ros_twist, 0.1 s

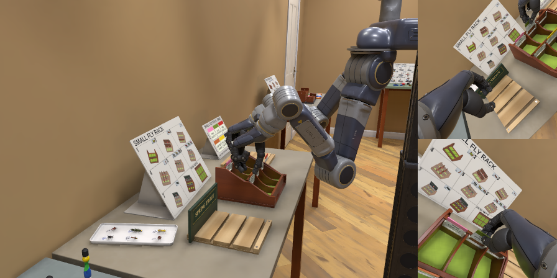R 528 63 164, 16 -1 -99, 99 3 16, 0, tips 15 40 123, 24 52 125, 6 52 125, -10 42 56, -22 42 51. L 375 393 220, 0 0 -100, -97 24 0, 24, tips 15 -27 124, 23 -66 126, 7 -66 125, -10 -40 66, -22 -39 59. Base. Camera 112 1344 576, 37 -89 -26, -93 -38 0

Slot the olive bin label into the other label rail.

right_twist: {linear: {x: 0.000, y: 0.000, z: 0.000}, angular: {x: 0.00, y: 0.00, z: 0.00}}
right_gripper: {position: 0.000}
right_thumb: {thumb_x: 0.000, thumb_y: 0.000, thumb_z: 0.000}
right_index: {index_x: 0.000, index_y: 0.000, index_z: 0.000}
right_middle: {middle_x: 0.000, middle_y: 0.000, middle_z: 0.000}
right_ring: {ring_x: 0.000, ring_y: 0.000, ring_z: 0.000}
right_little: {little_x: 0.000, little_y: 0.000, little_z: 0.000}
left_twist: {linear: {x: 0.000, y: 0.000, z: 0.000}, angular: {x: 0.00, y: 0.00, z: 0.00}}
left_gripper: {position: 0.024}
left_thumb: {thumb_x: 0.000, thumb_y: 0.000, thumb_z: 0.000}
left_index: {index_x: 0.000, index_y: 0.000, index_z: 0.000}
left_middle: {middle_x: 0.000, middle_y: 0.000, middle_z: 0.000}
left_ring: {ring_x: 0.000, ring_y: 0.000, ring_z: 0.000}
left_little: {little_x: 0.000, little_y: 0.000, little_z: 0.000}
cmd_vel: {linear: {x: 0.000, y: 0.000}, angular: {z: 0.00}}
